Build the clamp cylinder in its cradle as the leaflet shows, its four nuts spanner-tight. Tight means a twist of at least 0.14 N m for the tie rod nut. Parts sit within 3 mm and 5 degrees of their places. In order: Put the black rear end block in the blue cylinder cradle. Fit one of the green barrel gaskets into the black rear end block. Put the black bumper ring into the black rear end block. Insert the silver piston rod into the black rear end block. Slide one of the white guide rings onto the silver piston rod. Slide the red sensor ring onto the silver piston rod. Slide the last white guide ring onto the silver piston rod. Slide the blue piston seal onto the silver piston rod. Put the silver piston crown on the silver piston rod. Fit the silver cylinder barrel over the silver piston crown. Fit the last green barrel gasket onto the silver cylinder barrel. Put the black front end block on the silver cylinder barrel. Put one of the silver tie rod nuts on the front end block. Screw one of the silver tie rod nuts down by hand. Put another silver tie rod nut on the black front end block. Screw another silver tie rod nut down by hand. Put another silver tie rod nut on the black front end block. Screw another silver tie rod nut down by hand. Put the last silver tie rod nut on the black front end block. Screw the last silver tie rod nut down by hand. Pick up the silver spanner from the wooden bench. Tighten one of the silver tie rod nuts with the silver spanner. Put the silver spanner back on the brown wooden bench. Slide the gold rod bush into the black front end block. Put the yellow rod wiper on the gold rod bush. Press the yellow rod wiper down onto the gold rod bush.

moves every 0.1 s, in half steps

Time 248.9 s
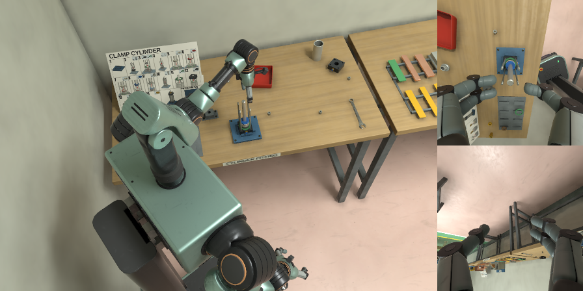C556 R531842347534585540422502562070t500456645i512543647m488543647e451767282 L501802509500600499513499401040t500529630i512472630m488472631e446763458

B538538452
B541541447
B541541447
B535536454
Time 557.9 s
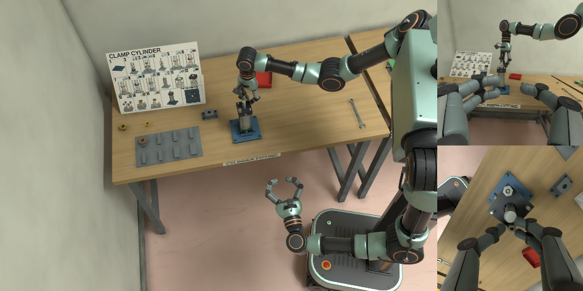C556 R500816512500600500417500555014t500484646i512514646m488515647e577765493 L526809413485491598599498515029t500524629i512477631m488477631e608784343

R504498501500464500500
hold
hold
Rt500502499m500499500
Rt500506499i500496500m500495500
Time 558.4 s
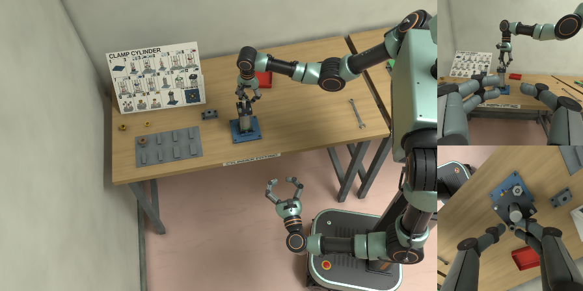C556 R500816512500600500409500541014t500484646i512514646m488515647e577765493 L526809413485491598599498515029t500524629i512477631m488477631e607784343

Rt500506500
Ri500496500m500495500
Ri500496500m500499500
Rt500499500i500496501
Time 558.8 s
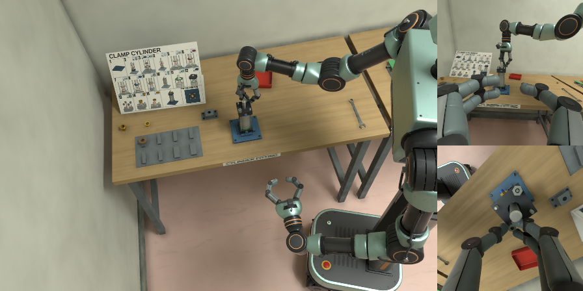C556 R500816512500600500409500542005t500489646i512510646m488512647e577765493 L526809413485491598599498515029t500524629i512477631m488477631e607784343

Ri500496500m500500499
R502500499500510500500i500495500
R502500499500524500500t500505499i500498499m500496499
R501498497500552500500t500508497i500497498m500494498
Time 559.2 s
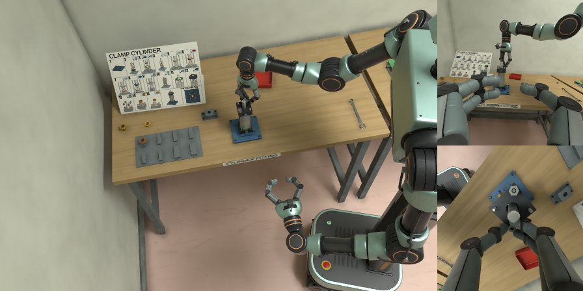C556 R500816512500600500415500553004t500488646i512507647m488512647e577765493 L526809413485491598599498515029t500524629i512477631m488477631e607784343

R501498497500580500500t500508497i500497498
R502500499501598502500m500494498
R500498500501604502500t500507497i500496498m500493497
R500498500500590500500t500508497m500492497
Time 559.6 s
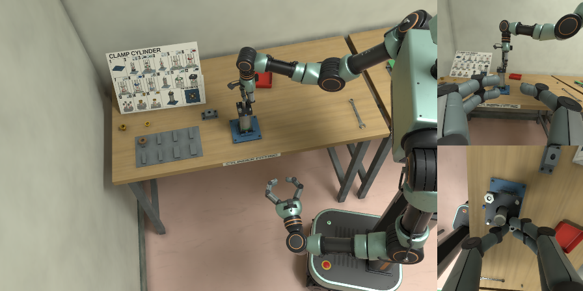C556 R499816512499600500468500595002t500490645i512507646m488511646e577765493 L526809413485491598599498515029t500524629i512477631m488477631e608784343

R503498501500564500500t500506498m500494498
R504496501500536500500t500503499i500499499m500497499
Rt500499500i500501500m500501500
Rt500498500i500502500m500502500
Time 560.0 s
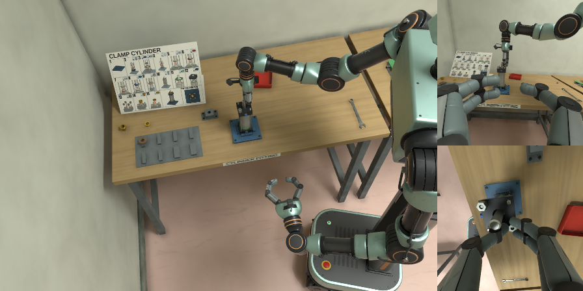C556 R499816513500600500490500600003t500489646i512507646m488511647e577765493 L526809413485491598599498515029t500524629i512477631m488477631e608784343

Rt500497500i500503500m500503500
R502498499t500496500i500504500m500504500
Rt500496500i500504500m500503500
R502498499i500504501m500501500
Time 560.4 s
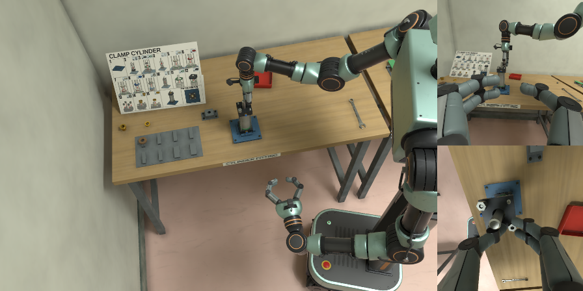C556 R499816513500600500490500600011t500485646i512511646m488515647e577764493 L526809413485491598599498515029t500524629i512477631m488477631e608784343

hold
R502498499500492500500i500503501
R503498501500476500500i500501500
R504498501500448500500i500500499
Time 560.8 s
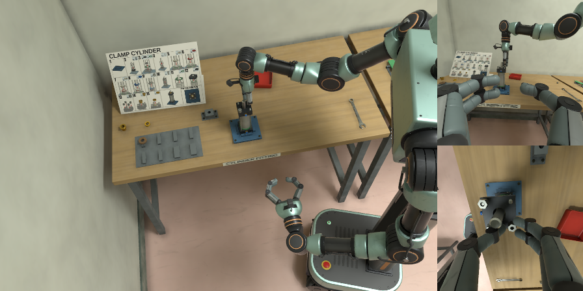C556 R499816513500600500478500598013t500484646i512513647m488515647e577764493 L526809413485491598599498515029t500524629i512477631m488477631e608784343

R504496501500418500500i500501500
R504496499500402500500
R504498499498396501500
R504498499498410501500i500501500
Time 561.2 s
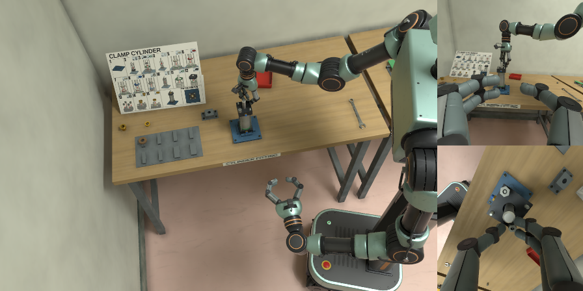C556 R500816512500600499420500561014t500484646i512514647m488515647e577765493 L526809413485491598599498515029t500524629i512477631m488477631e607784343

R503498501501436502500
R503498501500466500500
R504498501500486500500
hold
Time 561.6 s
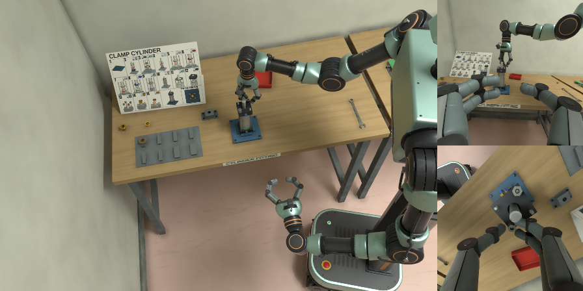C556 R500816512500600499409500541014t500484646i512515646m488515647e577765493 L526809413485491598599498515029t500524629i512477631m488477631e607784343

Rt500502500
R502498499t500506500i500496500m500495500
hold
Rt500506500i500495500m500495500
Rt500501500i500495500m500499500
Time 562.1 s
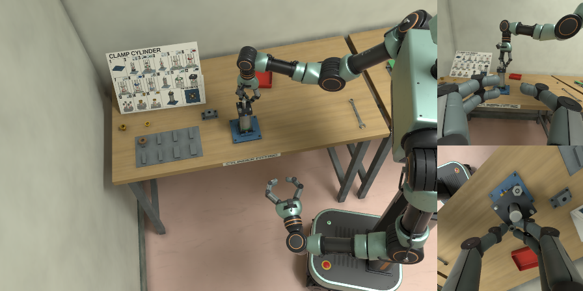C556 R500816512500600499409500541006t500488646i512511646m488512647e577765493 L526809413485491598599498515029t500524629i512477631m488477631e607784343

R502498499500510500500t500500499i500495500
R502498499500526500500i500495500
R502498499500552500500t500503499i500499500m500498499
R501498497500582500500t500507498i500499499m500495498
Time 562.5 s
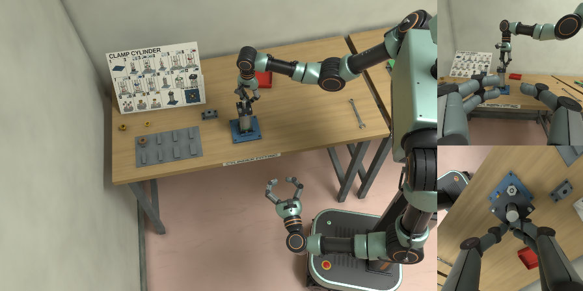C556 R500816512499600500419500558005t500488646i512507647m488512647e577765493 L526809413485491598599498515029t500524629i512477631m488477631e607784343

R502500499500598500500t500509497i500498498m500493497
R502500499500604500500
R502498499500588500500i500496498m500492497
R502498499500564500500t500507497
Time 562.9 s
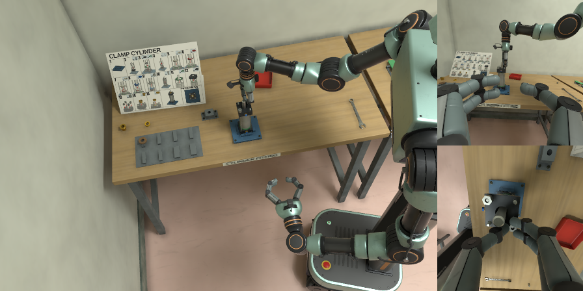C556 R499816512499600500475500597003t500490645i512508646m488512647e577765493 L526809413485491598599498515029t500524629i512477631m488477631e608784343

R502498499500536500500t500503499i500498500m500496499
Rt500499500i500501500m500501500
Rt500498500i500502500m500502500
Rt500497500i500504500m500503500
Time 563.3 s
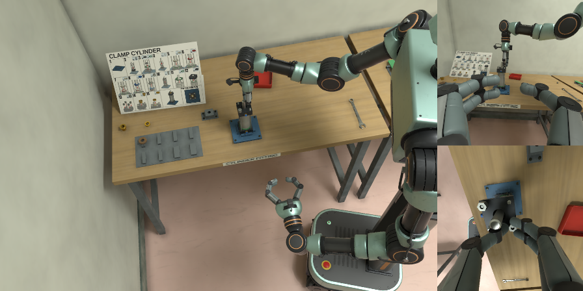C556 R498816512499600500490500600005t500489646i512508646m488513647e577764493 L526809413485491598599498515029t500524629i512477631m488477631e608784343

Rt500496500i500505500m500504500
hold
Ri500504501
Ri500504501m500499500
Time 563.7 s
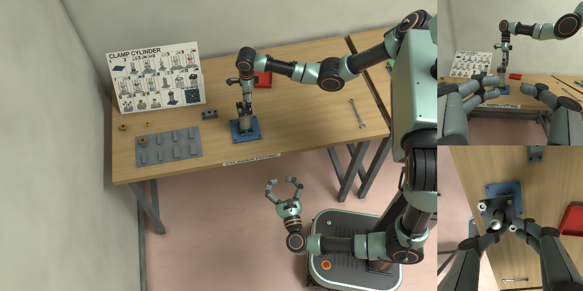C556 R498816512500600500490500600012t500485646i512512646m488517647e577764493 L526809413485491598599498515029t500524629i512477631m488477631e608784343

R503498501500490500500
R503498501500476500500i500502500
R503498501501448502500i500500499
R503498501501418502500t500499500
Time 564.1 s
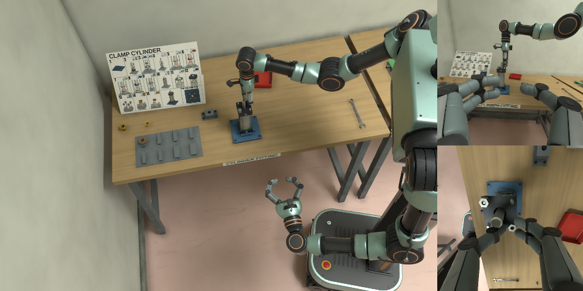C556 R499816512500600500478500598013t500485646i512515647m488516647e577765493 L526809413485491598599498515029t500524629i512477631m488477631e608784343

R504498501500400500500i500501500
R504496501500398500500i500501501
R504498501500412500500
R504500501500438500500
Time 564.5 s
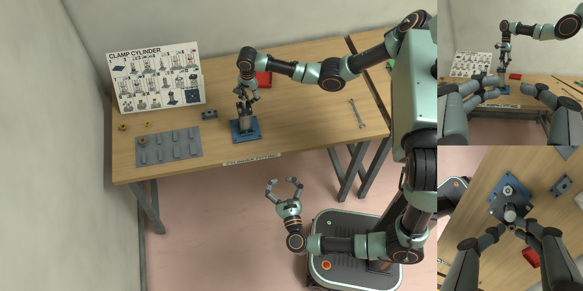C556 R500816512499600500420500561014t500484646i512515646m488515647e577765493 L526809413485491598599498515029t500524629i512477631m488477631e607784343

R503500501500464500500
hold
hold
Rt500502500i500499500m500498500
Rt500506500i500494500m500494500
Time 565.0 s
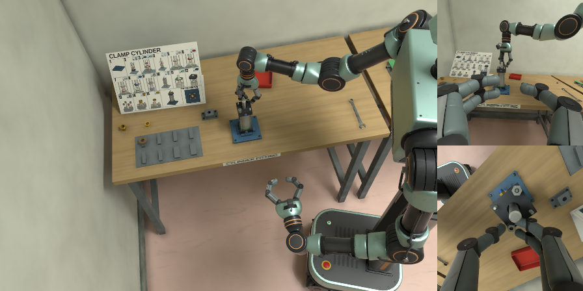C556 R500817513500600500409500541014t500484646i512515647m488515647e577765494 L526809413485491598599498515029t500524629i512477631m488477631e607784343

hold
Rt500506500i500494500m500494500
Rt500500499i500494499
R502498499500510500500t500504498i500498499m500497498
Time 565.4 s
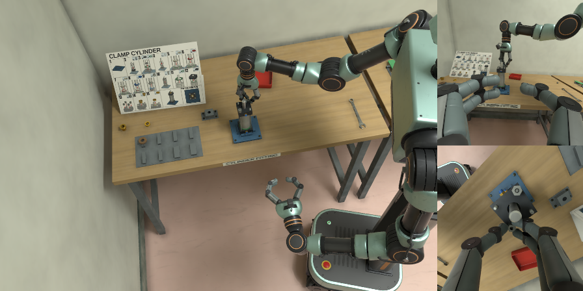C556 R500816512499600500409500542006t500488647i512510647m488511648e577765494 L526809413485491598599498515029t500524629i512477631m488477631e607784343

R502498499500524500500t500507497i500497498m500495497
R502498499500552500500t500511496i500496498m500493497
R502498499500582500500t500511496i500494498m500492497
R500498500500598500500i500495498
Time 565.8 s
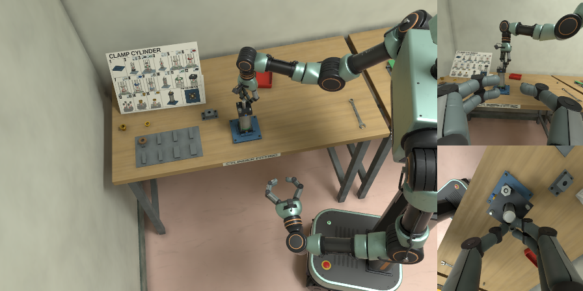C556 R500817512500600500423500564003t500489646i512508646m488510647e577765493 L526809413485491598599498515029t500524629i512477631m488477631e607784343

R500498500500604500500
R500498500500590500500
R501496502501562502500
R503496501501536502500t500507497i500497499
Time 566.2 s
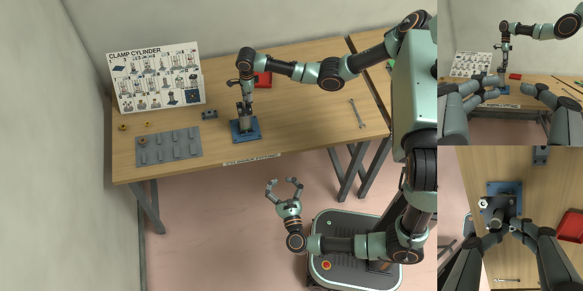C556 R499817513500600500480500598002t500490645i512508646m488510647e577764493 L526809413485491598599498515029t500524629i512477631m488477631e607784343

Rt500506497i500498499m500495498
Rm500494498
R503498501500500500500m500495498
Ri500498499
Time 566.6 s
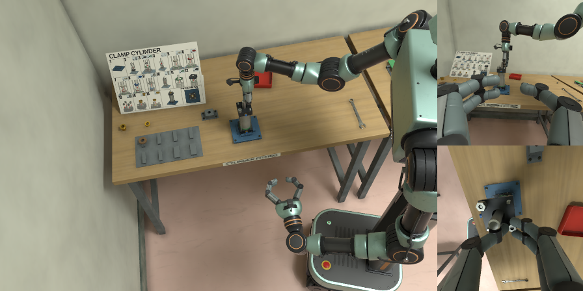C556 R499817513499600500490500600002t500490645i512508646m488510647e577765493 L526809413485491598599498515029t500524629i512477631m488477631e608784343

hold
hold
hold
hold
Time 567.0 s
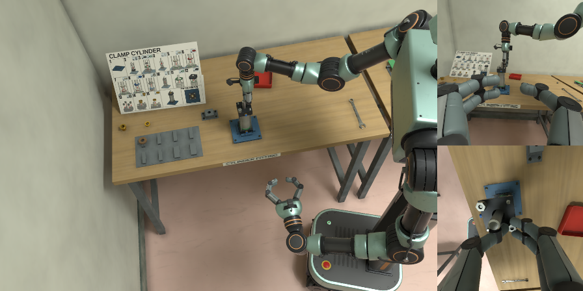C556 R499817513499600500490500600002t500490645i512508646m488509647e577764493 L526809413485491598599498515029t500524629i512477631m488477631e608784343

hold
hold
hold
hold
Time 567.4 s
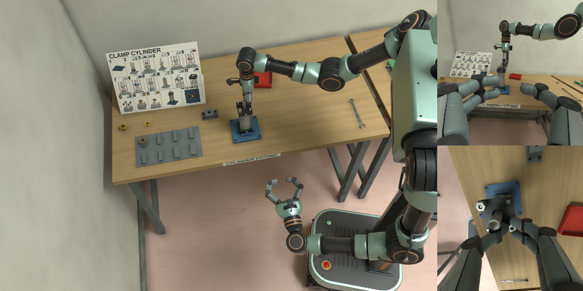C556 R499817513499600500490500600002t500490645i512508646m488509647e577764493 L526809413485491598599498515029t500524629i512477631m488477631e607784343

hold
hold
hold
Rt500507497m500494498
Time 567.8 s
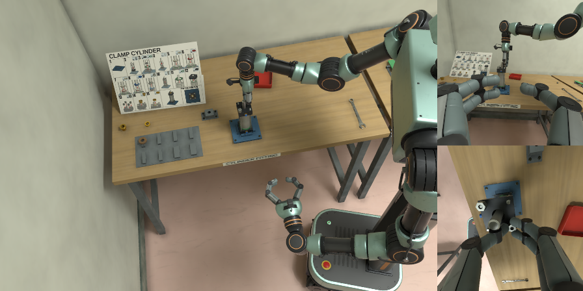C556 R499817513499600500490500600002t500490645i512508646m488509647e577764493 L526809413485491598599498515029t500524629i512477631m488477631e607784343

Ri500497499
hold
Ri500498499m500496498
hold
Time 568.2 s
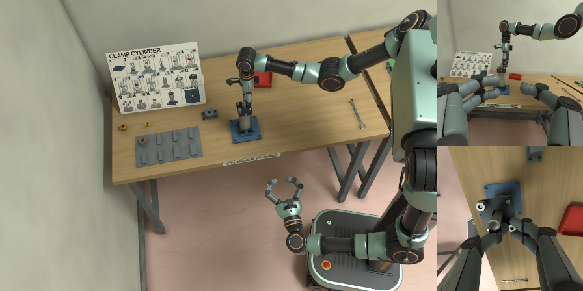C556 R499817513499600500490500600002t500490645i512508646m488509646e577764493 L526809413485491598599498515029t500524629i512477631m488477631e607784343

hold
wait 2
Ri500497499m500495498
Rm500494498
hold
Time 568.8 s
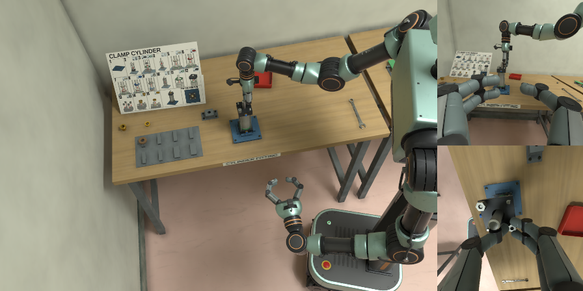C556 R499817513499600500490500600002t500490645i512508646m488509646e577764493 L526809413485491598599498515029t500524629i512477631m488477631e607784343

hold
Rt500507497i500496498
Rt500505498i500499499m500498499
hold
Rt500506498i500499500m500497499
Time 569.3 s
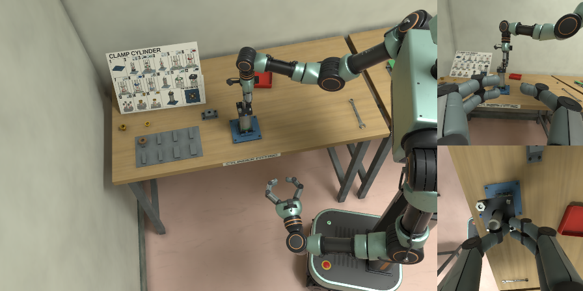C556 R499817513499600500490500600000t500491645i512506645m488507646e577764493 L526809413485491598599498515029t500524629i512477631m488477631e607784343

Rt500507497i500498499m500496498
Rt500505498
Ri500497499
Rt500503499i500499500m500498499
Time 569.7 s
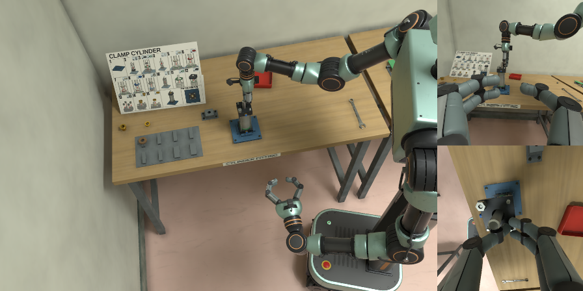C556 R499817513499600500490500600000t500492644i512506645m488507645e577764493 L526809413485491598599498515029t500524629i512477631m488477631e607784343

Rt500504498i500498500m500497499
Rt500505498
hold
Rt500504498i500499499m500498499
hold
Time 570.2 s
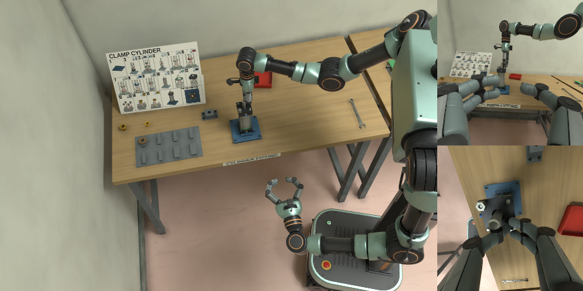C556 R499817513499600500490500600000t500492645i512506645m488507646e577764493 L526809413485491598599498515029t500524629i512477631m488477631e607784343

Rt500505498i500498499m500497499
Rt500504499
Rt500505498
Rt500503499i500499500
Rt500502499m500499500
Rt500499500i500501500m500501500
Rt500498500i500502500m500502500
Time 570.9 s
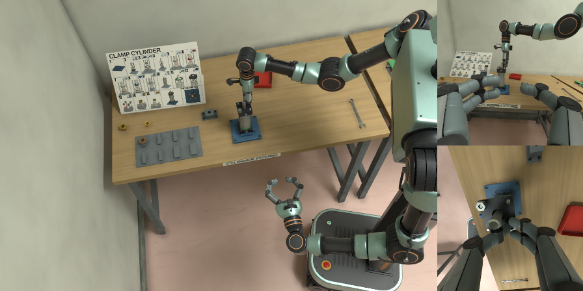C556 R499817513499600500490500600000t500492645i512506645m488507646e577764493 L526809413485491598599498515029t500524629i512477631m488477631e607784343

Rt500497500i500504500m500503500
Rt500496500i500505500m500505500
Rt500494500i500506500m500506500
Ri500505501
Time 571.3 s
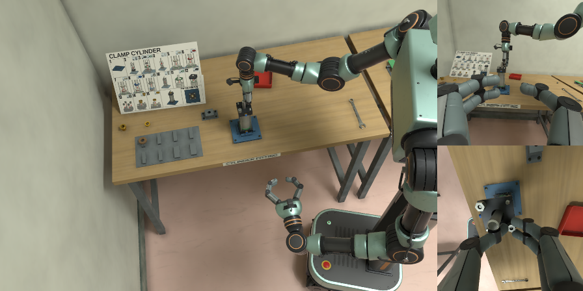C556 R498817513499600500490500600006t500488645i512510645m488511646e577764493 L526809413485491598599498515029t500524629i512477631m488477631e607784343

Ri500504501
Rm500502501
Rt500499501i500502501
R504498499500488500500
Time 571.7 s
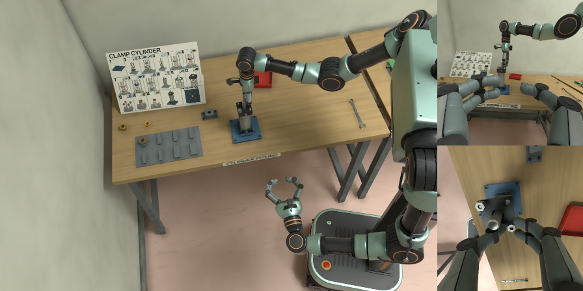C556 R499817513499600500490500599013t500484645i512514646m488515647e577764493 L526809413485491598599498515029t500524629i512477631m488477631e608784343

R504496499500472500500
R504496499500446500500
R504496499500418500500
R504498499500400500500
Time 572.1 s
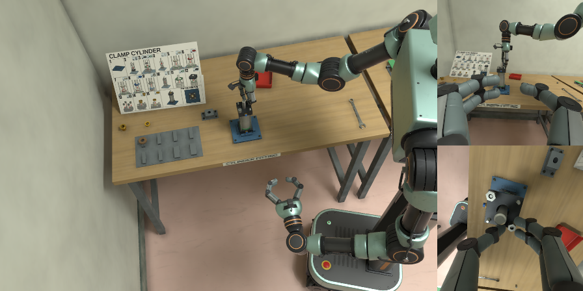C556 R499816512499600500446500584014t500484646i512515647m488515647e577765493 L526809413485491598599498515029t500524629i512477631m488477631e608784343

R504498501500396500500
R504498501500414500500
R503498501500442500500
R503498501500466500500
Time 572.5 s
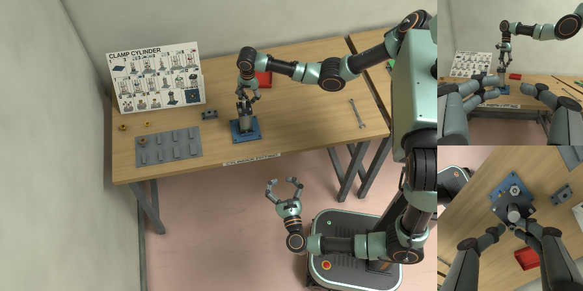C556 R500816512500600499412500547014t500484646i512515647m488515647e577765493 L526809413485491598599498515029t500524629i512477631m488477631e607784343

hold
hold
Rt500503500i500498500m500498500
Rt500506500i500495500m500495500
Rm500495500
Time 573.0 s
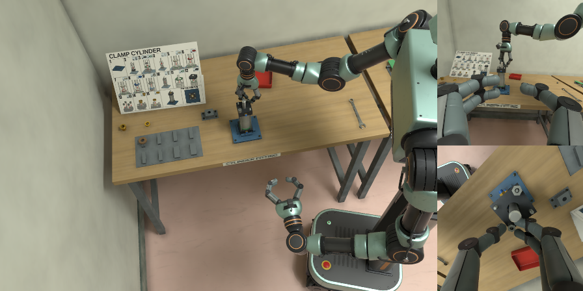C556 R500816512500600499409500541012t500485646i512514647m488514647e577765494 L526809413485491598599498515029t500524629i512477631m488477631e607784343

Rt500506500i500495500m500495500
Rt500501500i500494500m500494500
R502498499500512500500m500500499
R502500499500526500500t500504498i500499499m500498499
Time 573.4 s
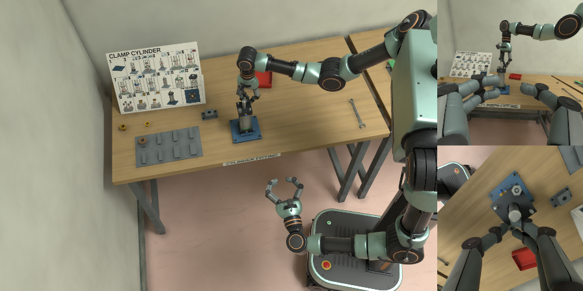C556 R500816513500600500410500544004t500488647i512508647m488510648e577765494 L526809413485491598599498515029t500524629i512477631m488477631e607784343

R503500497500554500500t500508497i500498498m500496498
R501498497500584500500t500510496i500497498m500494498
R501498497500600500500m500493498
R499498498500606500500i500495498
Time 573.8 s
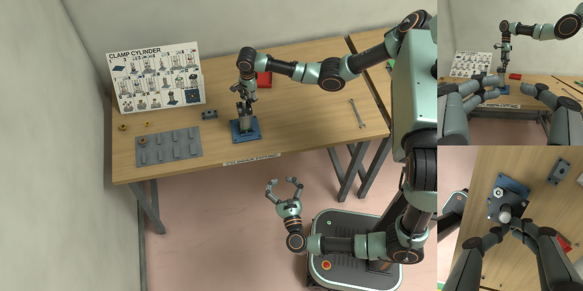C556 R499816512500600500445500584002t500490646i512509647m488510647e577765493 L526809413485491598599498515029t500524629i512477631m488477631e607784343

R500498500500586500500m500492497
R500498500501560502500m500493497
R502496499501532502500t500503499i500498499m500497499
R502496499500514500500t500499500i500501500m500501500
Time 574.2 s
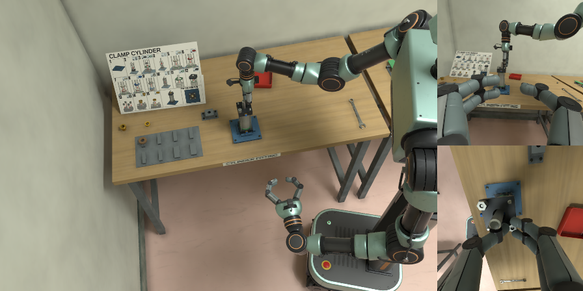C556 R499817513499600500488500599002t500491646i512508646m488510647e577765493 L526809413485491598599498515029t500524629i512477631m488477631e607784343

Rt500498500i500502500m500502500
Rt500497500i500503500m500503500
Rt500496500i500505500m500504500
Rt500495500i500506500m500505500
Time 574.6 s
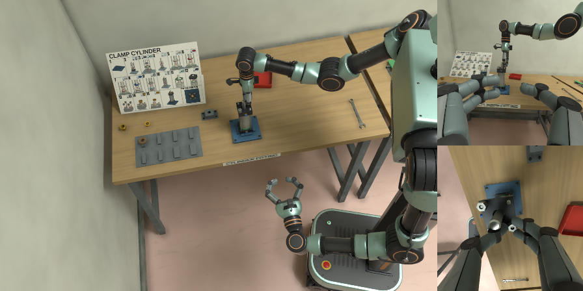C556 R498816513500600500491500600008t500487646i512511646m488513647e577764493 L526809413485491598599498515029t500524629i512477631m488477631e608784343

hold
Ri500502500m500501499
hold
hold
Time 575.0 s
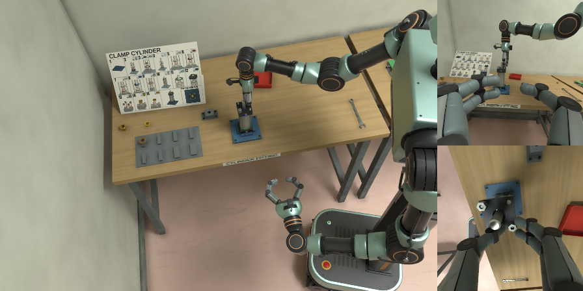C556 R498816513499600500491500600015t500483646i512515647m488516646e577764493 L526809413485491598599498515029t500524629i512477631m488477631e608784343

R503498501500488500500
R503498501500472500500
R504500501500446500500
R504500501500418500500
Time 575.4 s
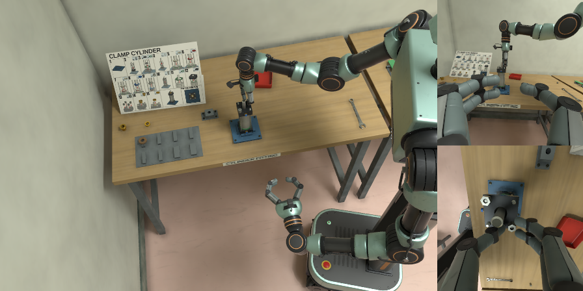C556 R499817512500600500463500593015t500483646i512515647m488515646e577764493 L526809413485491598599498515029t500524629i512477631m488477631e608784343

R504500501500400500500
R504498501501394502500t500501499
R506498500500414500500
R504496501500442500500
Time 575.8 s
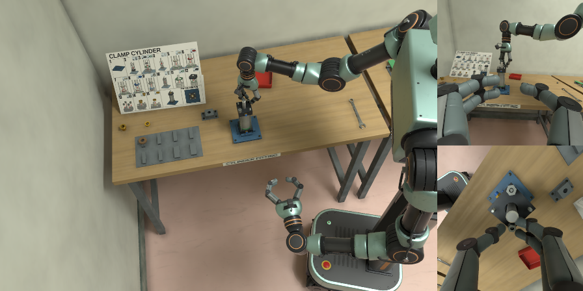C556 R500817512500600500414500550014t500484645i512515647m488515646e577765493 L526809413485491598599498515029t500524629i512477631m488477631e607784343

R503496501500468500500
R502498499
hold
R504498499500500500500t500501500i500499500m500499500
Rt500504500i500495500m500496500
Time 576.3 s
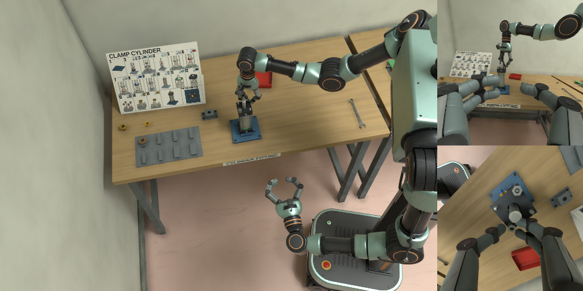C556 R500816512500600500409500541014t500484645i512515646m488515646e577765493 L526809413485491598599498515029t500524629i512477631m488477631e607784343

hold
R502498499t500504500i500495500m500496500
Rt500504500i500495500m500496500
Rt500504500i500495500m500496500
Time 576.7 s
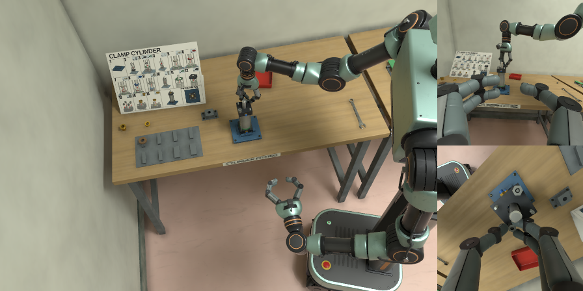C556 R500816512500600500409500541006t500489645i512510647m488512647e577765493 L526809413485491598599498515029t500524629i512477631m488477631e607784343

Rt500499500i500495500m500501500
R502498499500510500500t500501499i500499499m500499499
R503498497500528500500t500505498i500497498m500496498
R503498497500556500500t500508497i500497498m500494498
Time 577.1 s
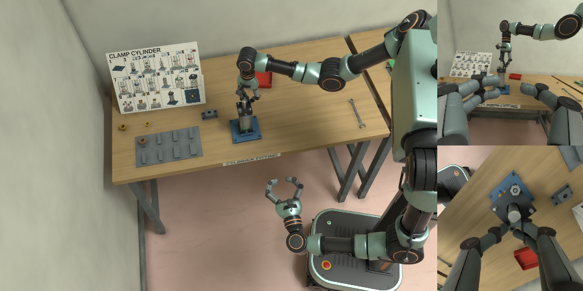C556 R500816512500600500413500549004t500489645i512508647m488512646e577765493 L526809413485491598599498515029t500524629i512477631m488477631e607784343

R501498497500584500500t500506497
R501496497500600500500t500505498
R502496499501604502500m500494498
R502496499501584502500t500506498i500496498m500493498
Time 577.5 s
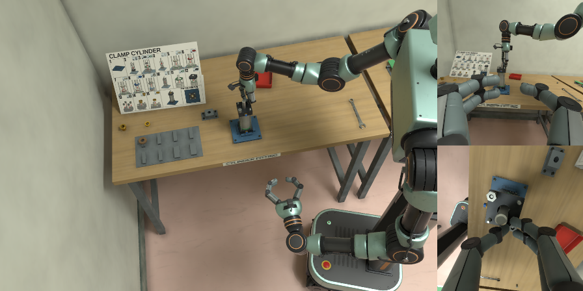C556 R499817512499600500463500593003t500490645i512508646m488511646e577765493 L526809413485491598599498515029t500524629i512477631m488477631e608784343

R504498499500558500500
R504498499500532500500t500503499i500498499m500498499
Rt500499500i500501500m500501500
Rt500498500i500502500m500502500
